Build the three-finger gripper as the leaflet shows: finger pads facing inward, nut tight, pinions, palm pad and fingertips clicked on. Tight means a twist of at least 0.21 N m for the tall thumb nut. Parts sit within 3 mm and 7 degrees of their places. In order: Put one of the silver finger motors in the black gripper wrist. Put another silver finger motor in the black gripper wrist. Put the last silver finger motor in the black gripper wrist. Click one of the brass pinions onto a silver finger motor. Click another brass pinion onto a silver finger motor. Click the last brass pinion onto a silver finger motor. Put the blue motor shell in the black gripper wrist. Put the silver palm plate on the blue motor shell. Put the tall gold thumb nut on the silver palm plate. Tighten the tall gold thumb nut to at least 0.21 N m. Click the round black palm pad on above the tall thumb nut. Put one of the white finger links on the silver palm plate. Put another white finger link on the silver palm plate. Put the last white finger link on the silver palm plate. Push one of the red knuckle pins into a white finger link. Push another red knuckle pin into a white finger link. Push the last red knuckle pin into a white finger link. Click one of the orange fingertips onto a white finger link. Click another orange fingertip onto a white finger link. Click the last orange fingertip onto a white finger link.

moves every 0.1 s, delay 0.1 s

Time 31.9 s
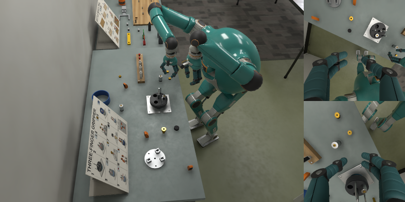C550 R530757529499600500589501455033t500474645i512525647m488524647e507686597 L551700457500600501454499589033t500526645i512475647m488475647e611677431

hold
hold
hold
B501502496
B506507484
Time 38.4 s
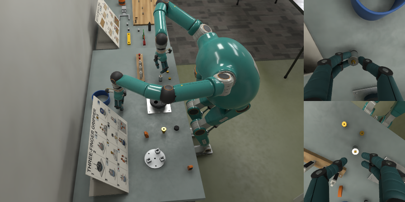C550 R516758541499600500561501421033t500474645i512525647m488524647e520686614 L455774474500600500522500597015t500517645i512484646m488484647e522712442

L500488500
Lt500483493i500513495m500514495
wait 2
Lt500484493
hold
L501500500
hold
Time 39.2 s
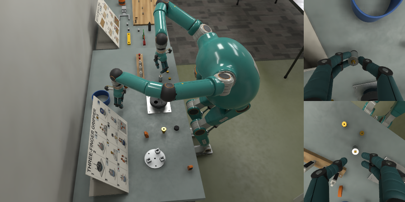C550 R516758541499600500561501421033t500474645i512525647m488524647e520686614 L455769474500600501522500597015t500516645i512484646m488484647e522709442

hold
hold
L513490504500503500500
L528481509499506500500
L538481513499507500500
L542487514499508499500
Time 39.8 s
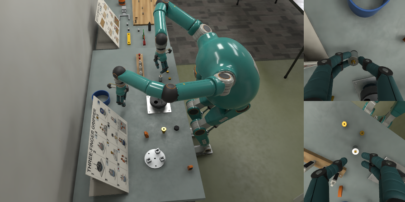C550 R516758541499600500561501421033t500474645i512525647m488524647e520686614 L461765476499600500527500596015t500516645i512484646m488484647e525706438

L543491514499508499500
L544491515499508499500
L544490515500508499500
L544491515500508498500e510489490
L543491515499508498500e508488494
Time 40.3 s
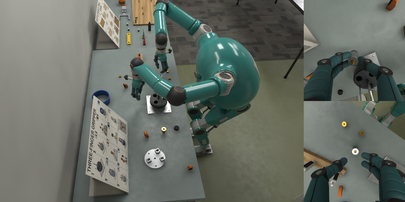C550 R516758541499600500561501421033t500474645i512525647m488524647e520686614 L482760483499600498539502592015t500516645i512484646m488484647e532700428

L542492515499508499500e507490495
L540499513499508499500e505494496
L534506511499507499500
L519506506
hold
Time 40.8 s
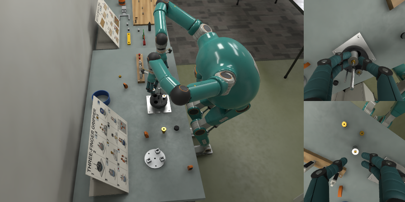C550 R516758541499600500561501421033t500474645i512525647m488524647e520685614 L504757491500600497553503585015t500516645i512484646m488484647e535696426

L500500500
hold
L500501500
L500505501500500499500
L500509501
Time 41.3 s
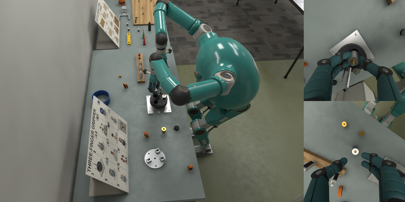C550 R516758541499600500561501421033t500474645i512525647m488524647e520685614 L507759492500600497554503584015t500516645i512484646m488484647e535696426

L499510501
L500508500
L500504500
L500501500
hold
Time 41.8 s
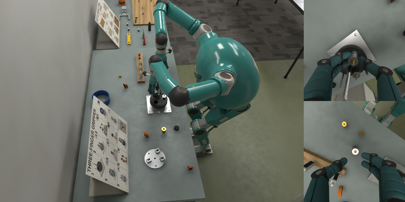C550 R516758541499600500561501421033t500474645i512525647m488524647e520685614 L507763493501600496554502584015t500516645i512484646m488484647e534698426

Lt500485494i500512496
L500501500
L500506500
L500511500
L500510501
L500507501
hold
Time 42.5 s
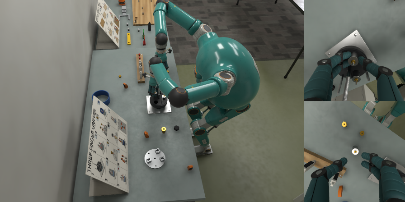C550 R516758541499600500561501421033t500474645i512525647m488524647e520685614 L507766493501600496554503584015t500516645i512484646m488484647e533700426

L500501500
hold
hold
R501514500500509500500 Lt500493497i500506498m500507497
R502527500500516500500 Lt500501500i500501500m500501500
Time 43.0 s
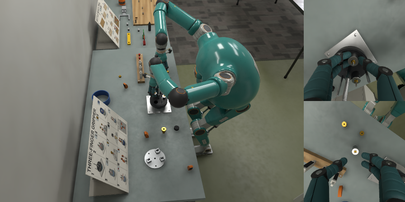C550 R516758541499600500561501421033t500474645i512525647m488524647e520685614 L507767493501600496554503584015t500516645i512485646m488484647e533700426

R501529500500513499500 Lt500501500i500499500m500499500
R501525501500507499500 Lt500502500i500497500m500497500
R500522501 Lt500503500i500496500m500496500
R500520500t500503500i500495500m500496500e496506497 Lt500503500
R500512500t500511500i500488500m500489500 Lt500502500
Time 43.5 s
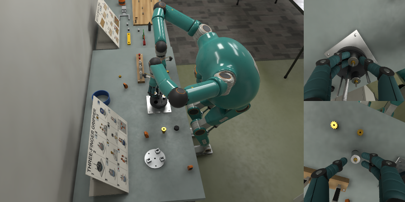C550 R516773541501600501546500411033t500474645i512525647m488524647e516692612 L507767493501600496554502584023t500520645i512481647m488480647e533701426

Rt500505499i500496499m500496499 L500500500t500501500i500498500m500499500
R500500500t500501500i500497500m500498500 Lt500501500
Rt500501500i500498500m500499500
Rt500511497i500491498m500491498
Rt500520492i500484494m500484494
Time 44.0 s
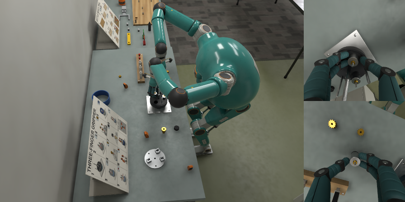C550 R516775541500600501546500411020t500481645i512517647m488518646e516692611 L507767493501600496554502584026t500522645i512479647m488479647e533701426

Rt500523489i500482492m500482492
Rt500520490m500483493 L500498500
Rt500520491i500483493 L500486500
Ri500484494 L500474500i500501499m500501499e505486500
L500468500i500501500m500501500e506483501
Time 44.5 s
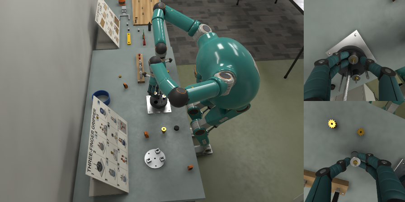C550 R516775541500600501546500411014t500484644i512515646m488516646e516692611 L507765493501600496554503584026t500522645i512479647m488479647e533700426

L501467499e506484501
Rt500519492m500484494 L503466499
L505465498
L511465494
R500499500t500518492 L518465491
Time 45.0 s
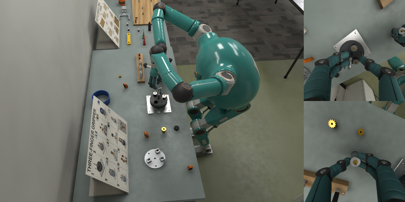C550 R516775541500600501546500411014t500484644i512515646m488516646e516692611 L509745492501600497554502584026t500522645i512479647m488479647e537691426

R501495500 L528469488
R500490500 L536473485501500500500e525487481
R500485500i500485494m500485494 L541478482e530489477
R500483499 L544482480501500500500e531493476
R500488499t500517492i500486494 L546484479e532496476
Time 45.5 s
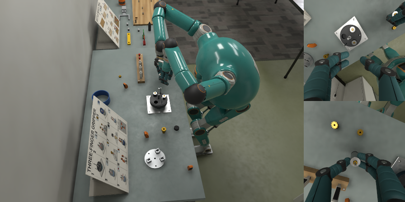C550 R516771541500600500546500411014t500484644i512515646m488516646e517690612 L524730485500600498555501584026t500522645i512479647m488479647e549684417

L546484480501500499500e533498478
R500500500500501500500m500486495 L545484480501500499500e534500479
L542485482e532501481
L527491488
L509497496
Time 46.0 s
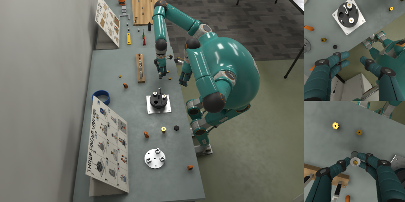C550 R516768541500600500545500411015t500484644i512515646m488516646e518689612 L551721474499600500555500584026t500522645i512479647m488479647e567683405

hold
hold
hold
hold
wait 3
R498487483
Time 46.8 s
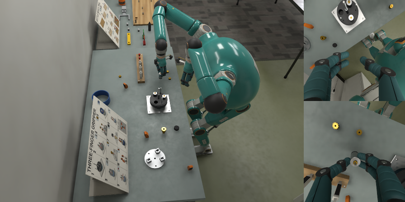C550 R516769541500600500545500411015t500484644i512515646m488516646e518689612 L551721474500600500555500584026t500522645i512479647m488479647e568683405

R495474466499500500500
R494469459
R494469460e499486465
R494470461e501486465
R494470461499499500500e502489466
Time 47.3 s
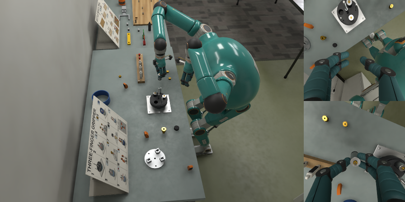C550 R514758527500600500545499411015t500484644i512515646m488516646e516684598 L551721474500600500555500584026t500522645i512479647m488479647e568683405

R495470461e503491466
R495470461499500500500e505491465
R494470461
R494470461499500501500
R494471460 L500500500501500500500
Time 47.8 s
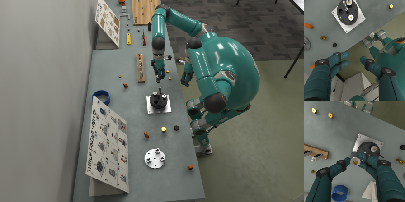C550 R511739504501600499546498411015t500484644i512515646m488516646e518679578 L551721474500600500555500584026t500522645i512479647m488479647e568683405

R494474460499500500500e512497458
R494490460e512503459
R494509464499500500500e507512463
R496529477e499517480
R498542490499500501500e492518495
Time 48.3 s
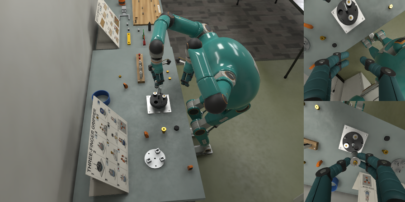C550 R508732483501600498546497411015t500484644i512515646m488516646e524681556 L551721474500600501555499584026t500522645i512479647m488479647e569684405

R500549498e489519503
R500547501e489519503
R500528501e493512503
R500509500e498503502
hold
